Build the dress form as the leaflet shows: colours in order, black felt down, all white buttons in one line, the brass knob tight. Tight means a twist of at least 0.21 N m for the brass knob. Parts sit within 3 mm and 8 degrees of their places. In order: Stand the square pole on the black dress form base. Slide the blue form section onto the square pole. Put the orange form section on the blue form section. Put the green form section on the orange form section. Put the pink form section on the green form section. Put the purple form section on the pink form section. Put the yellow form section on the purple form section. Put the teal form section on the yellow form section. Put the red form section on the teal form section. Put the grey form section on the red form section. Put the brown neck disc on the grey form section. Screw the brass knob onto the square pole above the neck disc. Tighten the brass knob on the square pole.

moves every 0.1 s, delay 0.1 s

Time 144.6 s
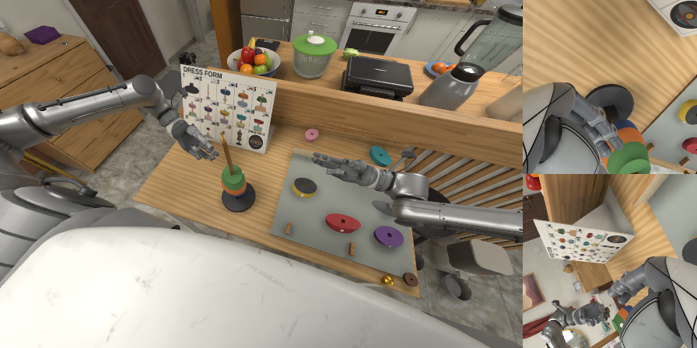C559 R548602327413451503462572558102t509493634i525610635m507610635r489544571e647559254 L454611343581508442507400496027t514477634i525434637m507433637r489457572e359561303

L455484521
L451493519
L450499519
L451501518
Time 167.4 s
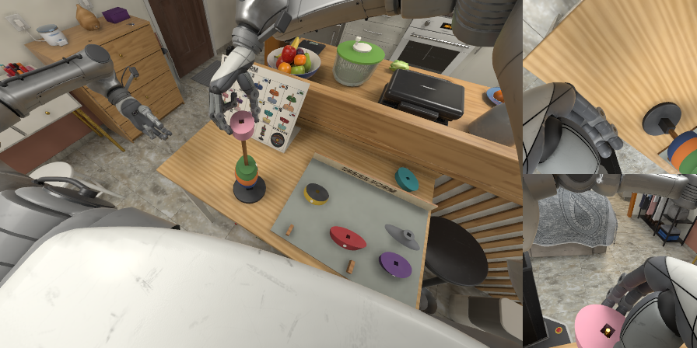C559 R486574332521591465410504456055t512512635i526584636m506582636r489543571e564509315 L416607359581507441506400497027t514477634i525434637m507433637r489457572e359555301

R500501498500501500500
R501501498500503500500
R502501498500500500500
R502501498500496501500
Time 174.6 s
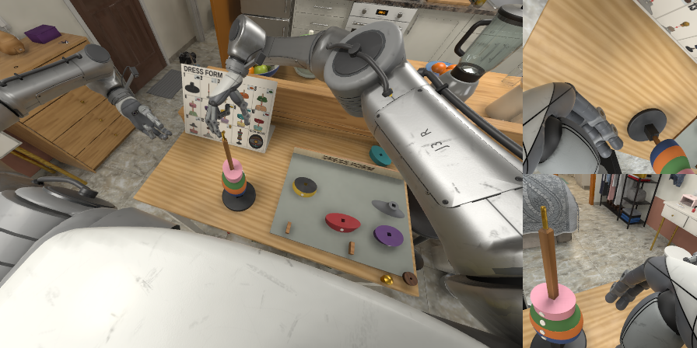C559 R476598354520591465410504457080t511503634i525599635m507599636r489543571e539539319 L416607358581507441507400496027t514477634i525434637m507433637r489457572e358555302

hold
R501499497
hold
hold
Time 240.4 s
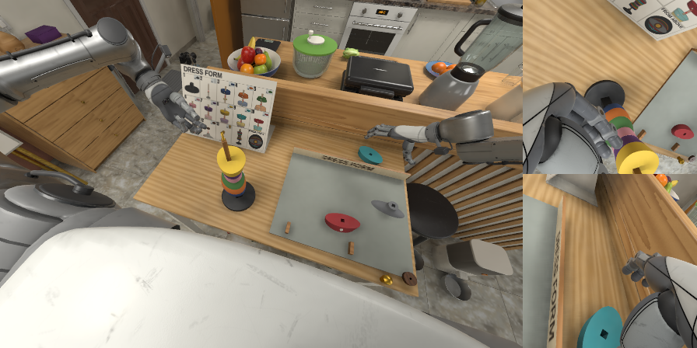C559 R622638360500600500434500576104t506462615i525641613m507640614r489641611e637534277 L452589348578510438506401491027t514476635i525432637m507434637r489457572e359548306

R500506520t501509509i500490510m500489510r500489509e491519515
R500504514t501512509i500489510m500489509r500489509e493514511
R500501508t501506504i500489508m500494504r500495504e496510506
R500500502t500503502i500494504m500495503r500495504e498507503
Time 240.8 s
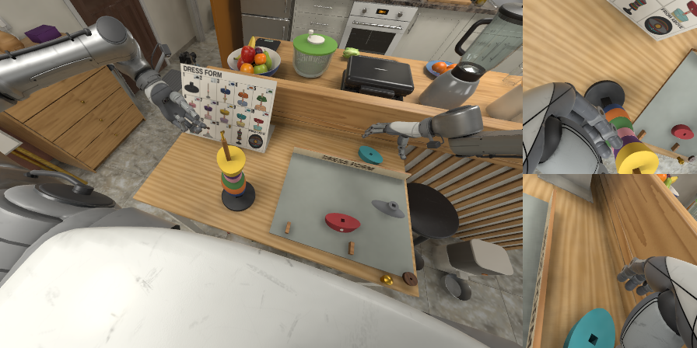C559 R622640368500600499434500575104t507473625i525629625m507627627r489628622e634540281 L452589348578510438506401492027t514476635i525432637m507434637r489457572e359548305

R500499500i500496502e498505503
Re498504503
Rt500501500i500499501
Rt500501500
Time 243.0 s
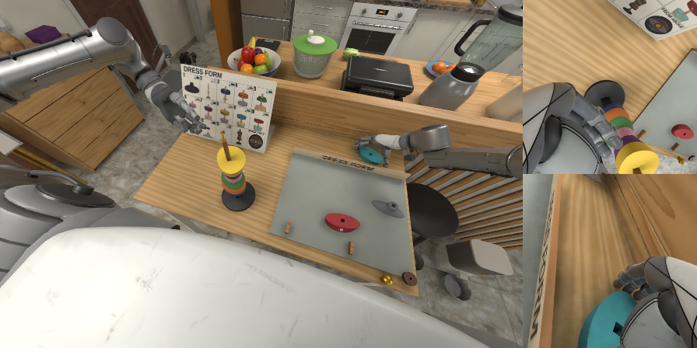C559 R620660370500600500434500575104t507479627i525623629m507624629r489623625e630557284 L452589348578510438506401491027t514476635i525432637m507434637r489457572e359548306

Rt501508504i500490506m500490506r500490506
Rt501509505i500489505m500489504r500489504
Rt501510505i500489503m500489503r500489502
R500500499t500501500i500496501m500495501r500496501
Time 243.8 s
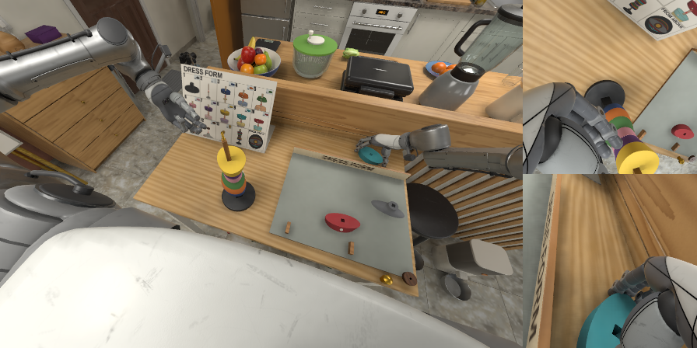C559 R620660370500600501434499575104t508486632i525608636m507610635r489606631e631558285 L452589348578510438506401491027t514476635i525432637m507434637r489457572e360548306

Rt500514503m500495500r500497501
Rt500513503
Rt500512503
Rt499512503i498494501m500495501
Rt499512503
Rt500513503r500498500
Rt499513503
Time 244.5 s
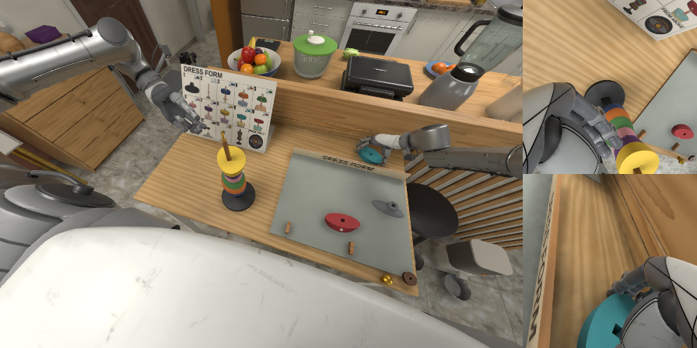C559 R620660370500600500434500575104t508487632i525606636m506610635r488606631e631557285 L452589348578510438506401491027t514476635i525432637m507434637r489457572e360548306

R501500498t499513503i499496501r501498500
R501497498t499512503r501497500
R500493498t499512503i499495501
R499489499t499512502
R499489499t499512502
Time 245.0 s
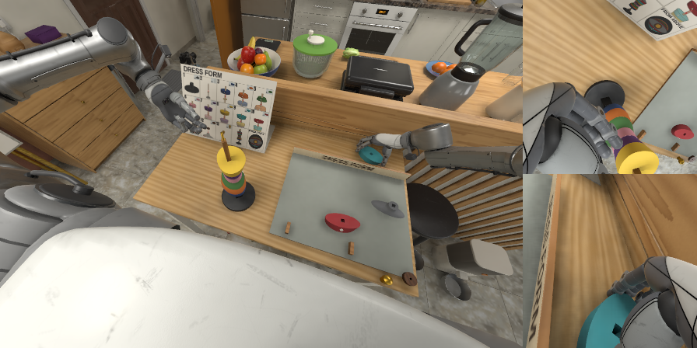C559 R620658370500600500434500575104t508488632i525606636m506610636r488606631e631555284 L452589348578510438506401492027t514476635i525432637m507434637r489457572e359548305

Rt499512502r501496501
R500498498t498511503
Rt498510502
Rt498511503r501497500
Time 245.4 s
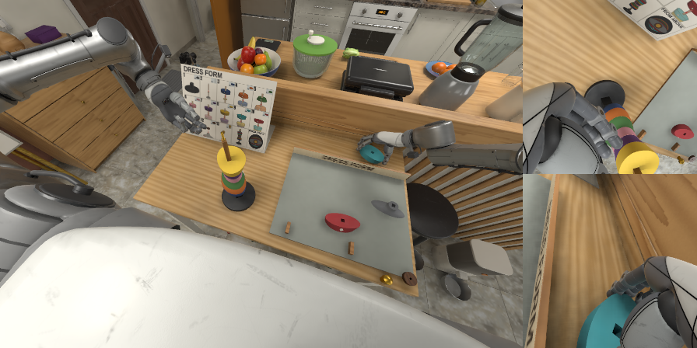C559 R620656370500600500434500575104t508487632i525606636m506610636r488606632e631554284 L452589348578510438506401491027t514476635i525432637m507434637r489457572e360548306

R500493497t498512503r501498500
R498481495t498512503
R495468492t498512503i498496501r501497500
R488457488t498512502
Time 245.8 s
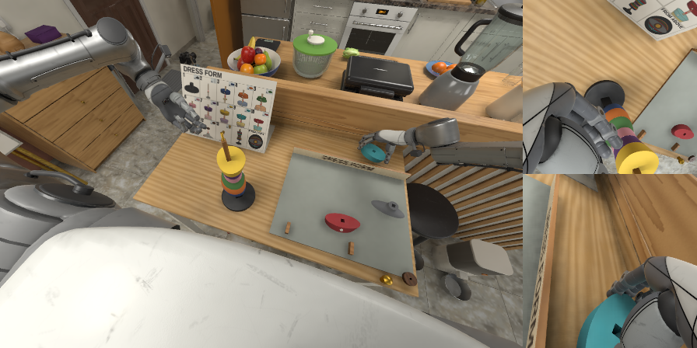C559 R619649368500600500434500576104t508487632i525606636m506610636r489606631e634547282 L452589348578510438506401492027t514476635i525432637m507434637r489457572e359548305

R479454486500501501500t498512502
R467459485499503501500t498512502i499495501
R459466485499503500500t497511502r501496501
R456470485500503500500t497510502
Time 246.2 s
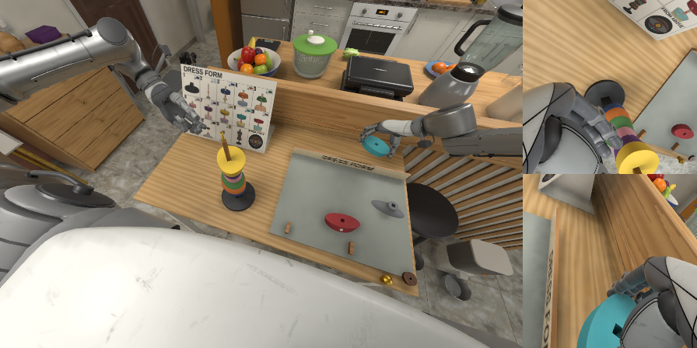C559 R606632363500600500437500578104t509488632i525606636m506610636r488606631e636529277 L452589348578510438506401491027t514476635i525432637m507434637r489457572e359548306

R455471485500503501500t497510502m501495500
R455471485499503501500t497511502r502497500
R454471485499503500500t497511502r502498500
R454471484500503500500t497511502
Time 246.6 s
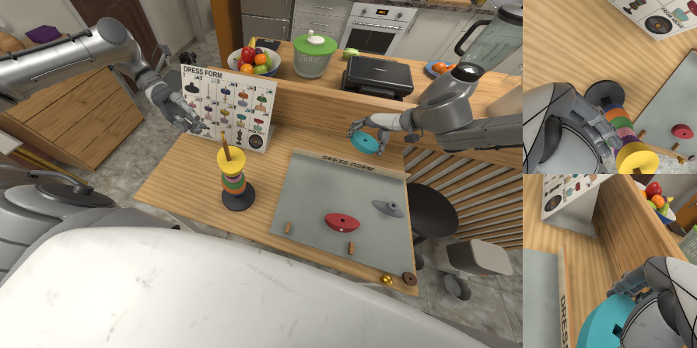C559 R586620357500600500441500581104t509488632i525606636m507610636r489606632e632514277 L452589348578510438506401492027t514476635i525432637m507434637r489457572e359548306

R455471484500503500500t496511502i498495501r501497500
R455470485500503500500t496510502
R455471486500503500500t496510502
R456472485499503500500t496510502
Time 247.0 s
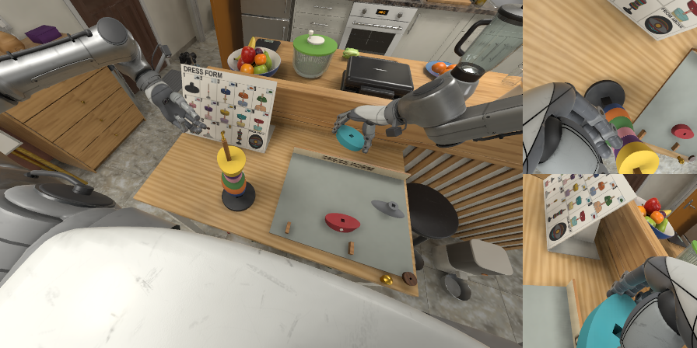C559 R567608351500600501446499584104t508488632i525606636m507609635r489606631e623500279 L452589348578510438506401492027t514476635i525432637m507434637r489457572e360548306

R456473484499503500500t496511503
R455472484500503500500t496511503
R454472485500503500500t496512503i498496501
R454472484500503500500t496513503
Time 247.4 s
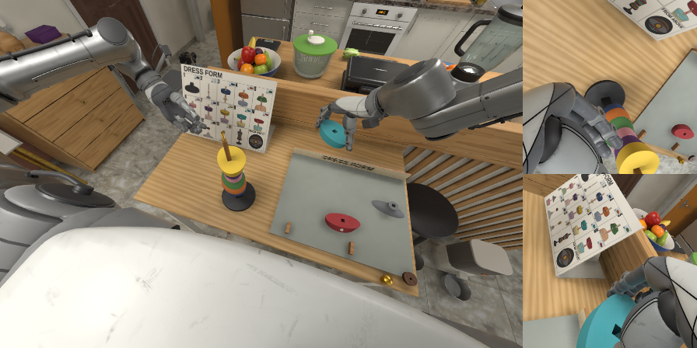C559 R547596345500600500450500587104t508486632i525606636m507610635r489606631e610486282 L452589348578510438506401492027t514476635i525432637m507434637r489457572e360548306

R454472484500503500500t496513503
R454472484500503500500t496512503
R454472484500503500500t496512503e453468497
R455471485500503500500t496512503e450468493
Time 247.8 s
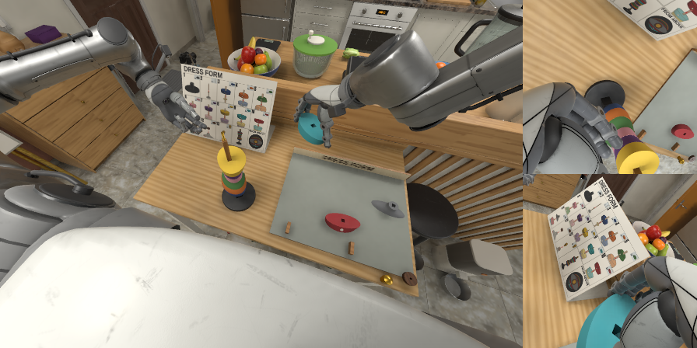C559 R527584338501600500454500589104t508486632i525606636m507610635r489606631e592472281 L453589348578510438506401492027t514476635i525432637m507434637r489457572e360548306

R456470486501503500500t496513503e449469488
R457470486501504500500t496513503
R456472485500503500500t496512503
R454474484500503500500t496512503
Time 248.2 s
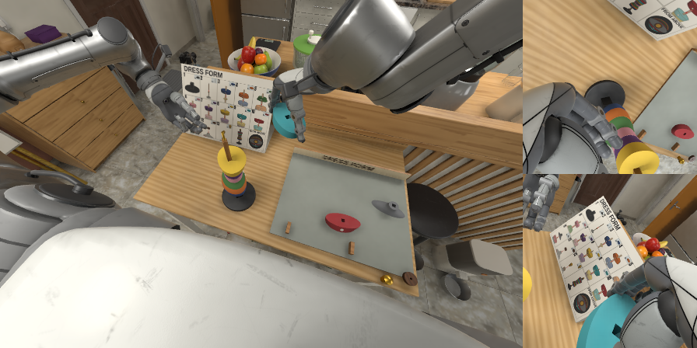C559 R507572333501600500459500591104t508486632i525606636m507610635r489606631e569458274 L453589348578510438506401492027t514476635i525432637m507434637r489457572e360548306

R451480483t496512503
R449490482501501501500t496512503
R453497484t496512503
R462500487t496512503e468502500
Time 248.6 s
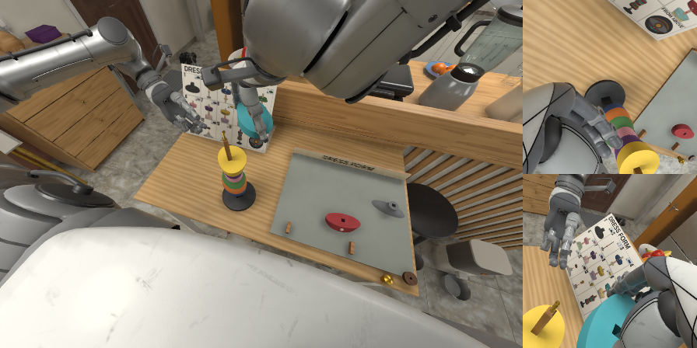C559 R486567327501600500462500592104t508486632i525606636m507610635r489606631e548453267 L453589348578510438506401491027t514476635i525432637m507434637r489457572e361548306

R471501489t496512503e482505506
R480501492t496512503e492507510
R488501494500500500500t496512503e498507511
R493500496t496512503m500496501e500505510
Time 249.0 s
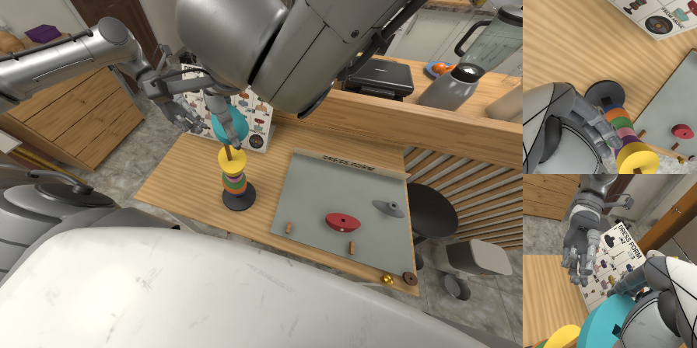C559 R476568324501600500462500592104t508486632i525606636m507610635r489606631e543455269 L453589348578510438506401492027t514476635i525432637m507434637r489457572e361548306

R497499497t496512503r502497500e500504507
R499499498t496512503
Rt496512502m500495500
Rt496512502r502496501
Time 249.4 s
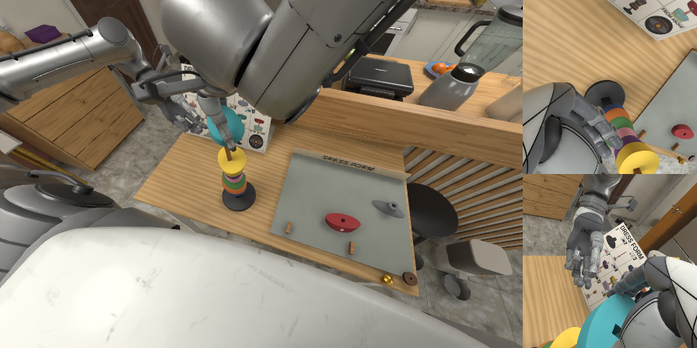C559 R475568323501600500462500592104t508486632i525606636m507610636r489606631e543456270 L453589348578510438506401491027t514476635i525432637m507434637r489457572e361548306

Rt496512502
Rt496511502
Rt496511502r501497500
R502499498t496511502
Rt496511502
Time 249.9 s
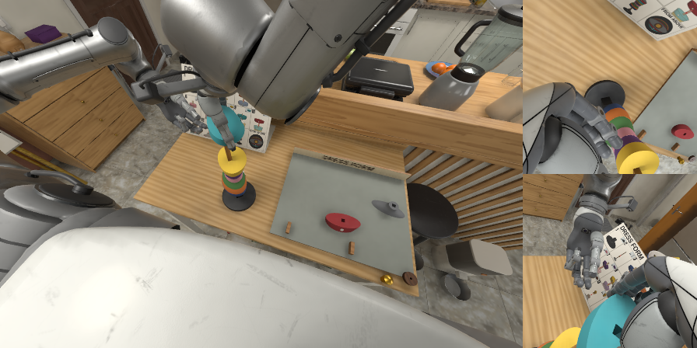C559 R475568323501600500462500592104t508488632i525606636m507609636r489606632e543456270 L453589348578510438506401491027t514476635i525432637m507434637r489457572e361548306

Rt496511502
Rt495511502
Rt495511502
Rt495511502
R498499498t495511502
R496499499501499499500t495511502e498503505
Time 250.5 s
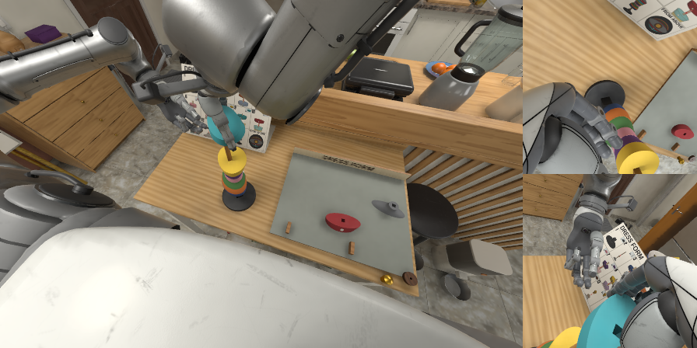C559 R475568323501600500462500592104t508488632i525606636m507609636r489606631e543456270 L453589348578510438506401491027t514476635i525432637m507434637r489457572e361548306

R497499499t495511502e502505509
R500500499t495511502e504505510
R501503499t495511502e503505509
R501505499t495511502e500506508
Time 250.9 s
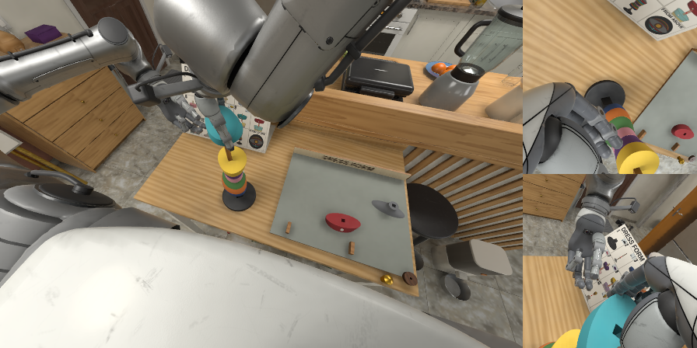C559 R474568323502600501461500592104t508488632i525606636m507609636r489606631e545458274 L453589348578510438506401492027t514476635i525432637m507434637r489457572e361548306

R501506498t495511502e499506509
R501507498t495511502i499496500e499506510
R501508498t495511502r502496501e499507511
R501509498t495511502i499496501e500508511
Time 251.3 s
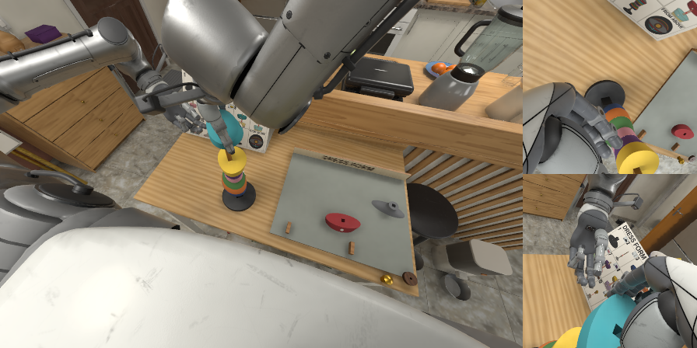C559 R474572323502600501461500592103t509488632i525605636m507609636r489606631e545460277 L453589348578510438506401491027t514476635i525432637m507434637r489457572e361548306

R501508499t495511502i499497501e500508510
R502507499t495511502r501497500e499506508
R501505498t495511502r501498500e499504506
Rt495511502e499503504
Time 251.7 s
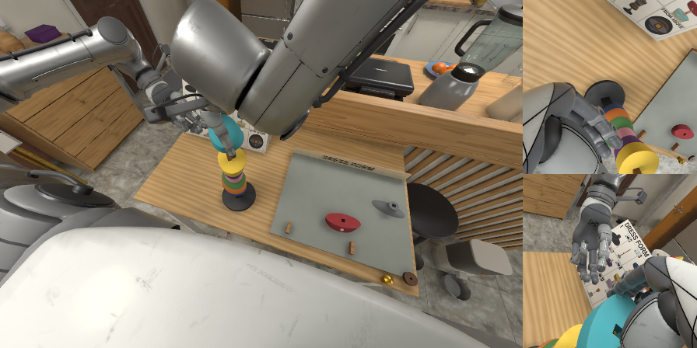C559 R474575323502600501461500592104t509488632i525606636m507609636r489606632e545462280 L453589348578510438506401491027t514476635i525432637m507434637r489457572e361548306

R501500498t495511502r501497500
Rt495511502
Rt495511502
Rt495511502
R501500498500499500500t495511502r501496501
R500500498t495511502
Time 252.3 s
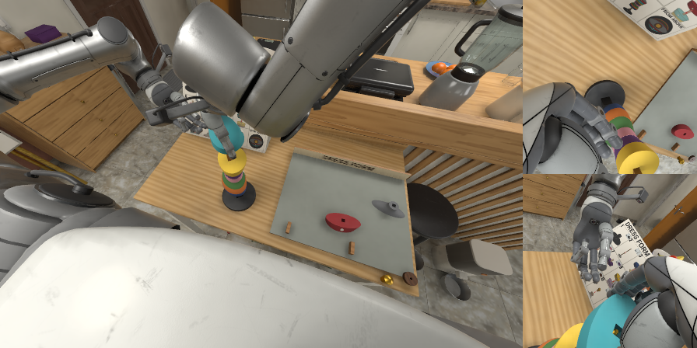C559 R474575323502600501461500592104t509488632i525606636m507609636r489606631e546463281 L453589348578510438506401491027t514476635i525432637m507434637r489457572e361548306

R500501498500499500500t495511502
R500502498500498500500t495511502r501498500
R501502498500498500500t495511502
R501501499500501500500t495511502
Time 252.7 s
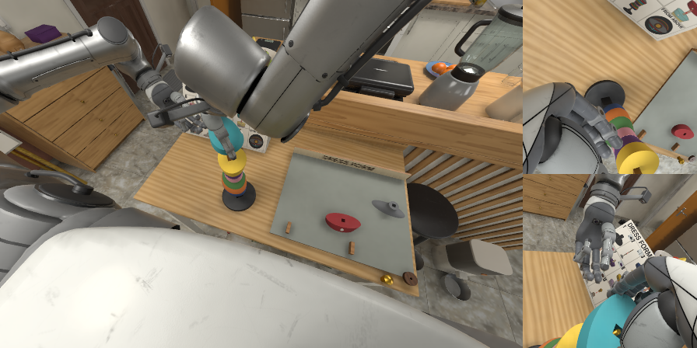C559 R474576323502600501458500591104t509488632i525605636m507609636r489606632e546464282 L453589348578510438506401491027t514476635i525432637m507434637r489457572e361548306

R501500499500504500500t495511502i500497501r501497500
R501501498500501500500t495511502
R501501498500496500500t495511502i499496501e501502504
R501501499500498500500t495511502r501496501
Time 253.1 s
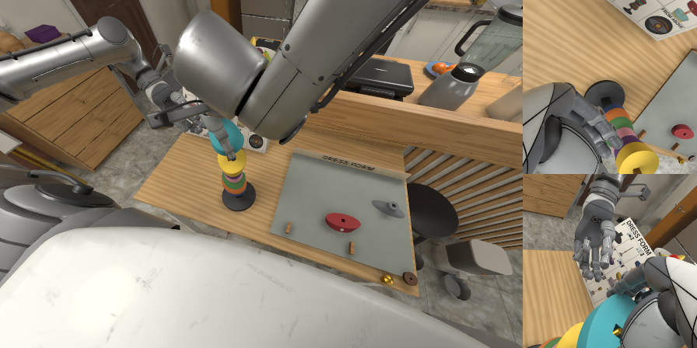C559 R474577323502600501459500591104t509488632i526606636m507609636r489606631e546464283 L453589348578510438506401491027t514476635i525432637m507434637r489457572e361548306

R501502499500503500500t495511502
R500502498t495511502
R500502498501499500500t495511502r501498500
R501502498t495511502
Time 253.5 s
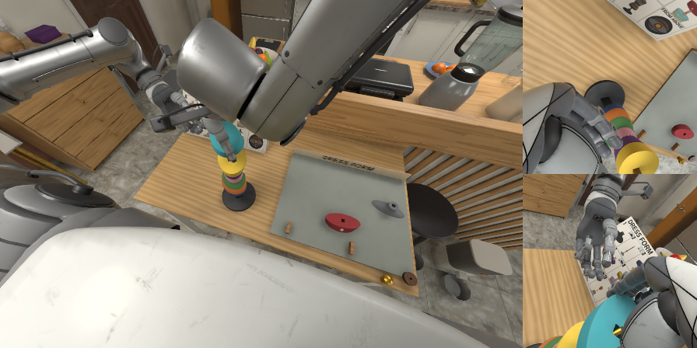C559 R474578323502600501460500592104t508488632i525606636m507609636r489606632e545465283 L453589348578510438506401492027t514476635i525432637m507434637r489457572e361548306

R502502498t495511502
R502501499t495511502r501497500
Rt495511502
Rt495511502
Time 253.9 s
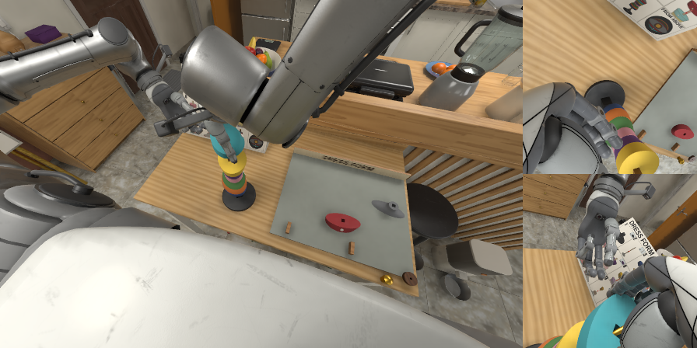C559 R474580323502600501459500591104t509488632i525606636m507609636r489606632e545466285 L453589348578510438506401492027t514476635i525432637m507434637r489457572e360548306

Rt495511502r501496500
R501500498t495511502
R501503498t495511502
R501507498t495511502
R501513498t495511502r501496501
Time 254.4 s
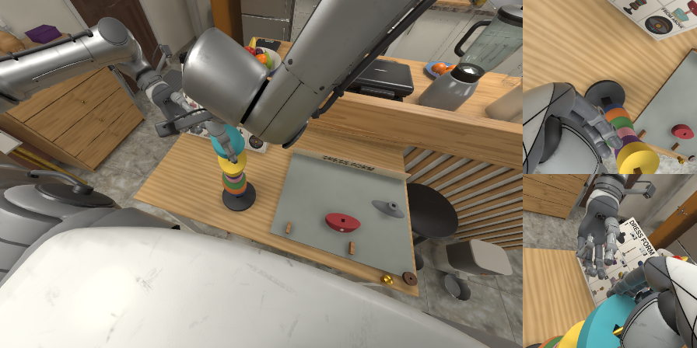C559 R474581323502600501459500591104t508488632i525606636m507609636r489606631e545467286 L453589348578510438506401491027t514476635i525432637m507434637r489457572e361548306

R501518499t495511502
R500522499t495511502
R500523498t495511502r501497500e494520518
R500520498t495511502
